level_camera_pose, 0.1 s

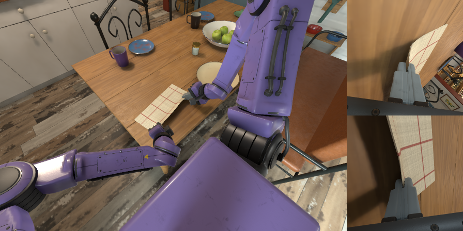R 62 549 473, -57 71 42, -57 -71 42, 2. L -65 546 295, -20 62 76, -57 -70 42, 2. Camera 1334, 0 84 55, 100 0 0
R515637368443571542443429542002 L484636324480562576443430542002

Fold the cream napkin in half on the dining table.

R515637368443571542443429542014 L484636324480562576443430542014
